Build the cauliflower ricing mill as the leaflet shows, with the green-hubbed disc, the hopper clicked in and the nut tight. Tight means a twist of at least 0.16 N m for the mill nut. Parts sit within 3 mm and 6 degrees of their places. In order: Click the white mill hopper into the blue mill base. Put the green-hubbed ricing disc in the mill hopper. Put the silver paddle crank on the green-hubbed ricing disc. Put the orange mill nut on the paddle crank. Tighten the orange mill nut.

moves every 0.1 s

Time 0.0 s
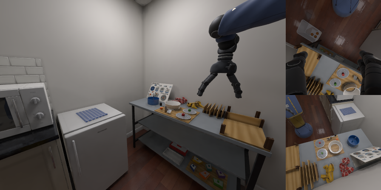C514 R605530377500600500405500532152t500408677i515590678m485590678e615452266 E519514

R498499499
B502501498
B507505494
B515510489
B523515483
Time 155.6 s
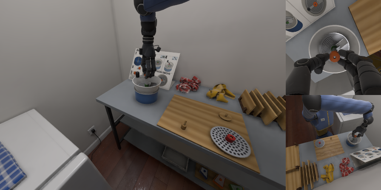C535 R505559392498600499540500408023t500478676i515523677m485523678e583457311 E515535

hold
hold
hold
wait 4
R499498499500503499500
R499498499500506499500
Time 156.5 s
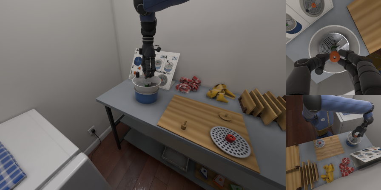C535 R505559392499600498536499407023t500478676i515523677m485523678e583458311 E515535

hold
hold
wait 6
R499499499500504500500
R499499499500506500500
R499499499500505500500
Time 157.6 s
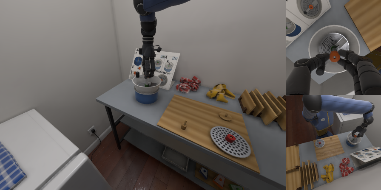C535 R506559392498600499530499405022t500478676i515523677m485523678e584458312 E515535

hold
hold
hold
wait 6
R499499499501504500500
R498499500501506500500
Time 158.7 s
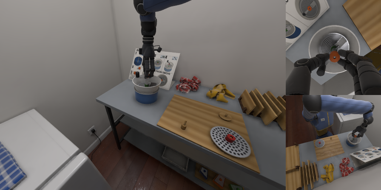C535 R506559392498600499526500403022t500478676i515523677m485523678e584459312 E515535

R498499500500505500500
hold
hold
hold
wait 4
R498498499500503500500
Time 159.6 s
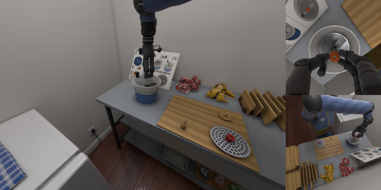C535 R506559392498600499523499403022t500479676i515523677m485523678e584459312 E515535

R498498499500506500500e501501500
hold
hold
hold
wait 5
R499498499500508500500e499498498
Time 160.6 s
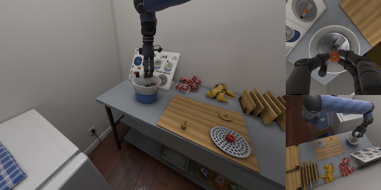C535 R506559392498600499518499402021t500479676i515523677m485523678e584459312 E515535

R499498499500514500500e497495496
R498498499501510500500
R498498499501504500500
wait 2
R498498500500501500500
hold
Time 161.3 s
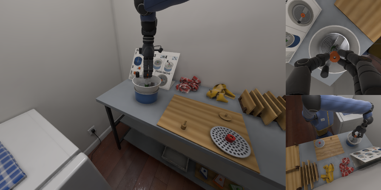C535 R506559392498600499506499400021t500479676i515522677m485523678e583457310 E515535

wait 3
Rt500510496i500493497m500490497
Rt500501500i500499500m500499500
Rt500499500i500501500m500501500
Rt500497500i500502500m500502500
Rt500497500i500503500m500503500
Rt500492500i500507500m500507500
R499499499t500484500i500517500m500514499
Rt500483500i500520500m500515499
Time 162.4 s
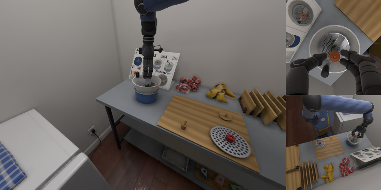C535 R506559392498600499506500400046t500466676i515534678m485534678e584457311 E515535

Ri500512500
Rt500494500i500504500
Rm500502500
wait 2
R498497499
R498493499
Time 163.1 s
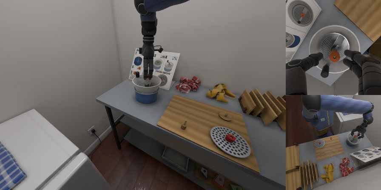C535 R506559392498600499506500400063t500457676i515542678m485542678e584457310 E515535

R499487500
R499480500
R498471499e488487489
R500465495
R503462488e491477476
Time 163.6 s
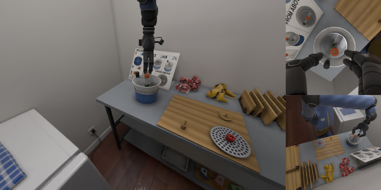C535 R506547392498600500506500400063t500457676i515542678m485542678e580451305 E515535

R509464480e497474468
R514467471
R518473464
R520478462
R519483463
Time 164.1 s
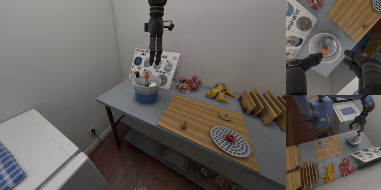C535 R514532377498600500506500400063t500457676i515542678m485542678e588440288 E515535

R515487469
R509491478
R503496490
hold
hold
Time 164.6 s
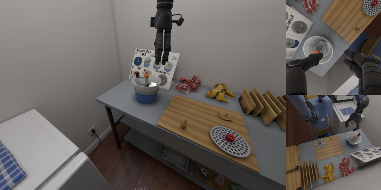C535 R519528368498600500506500400063t500457676i515542678m485542678e594438281 E515535

R499499499
hold
R499499498e499498499
R499499498
hold
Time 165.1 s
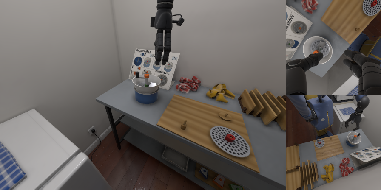C535 R519528368498600499505500400063t500457676i515542678m485542678e594437280 E515535

hold
hold
hold
hold
hold
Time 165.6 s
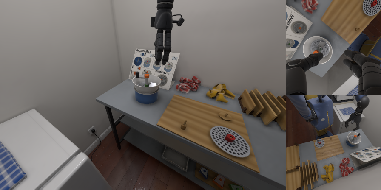C535 R519528368498600499506500400063t500457676i515542678m485542678e594437280 E515535

hold
hold
hold
hold
hold
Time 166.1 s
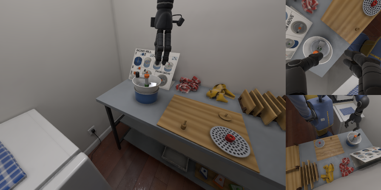C535 R519528368498600499506500400063t500457676i515542678m485542678e594437280 E515535

done
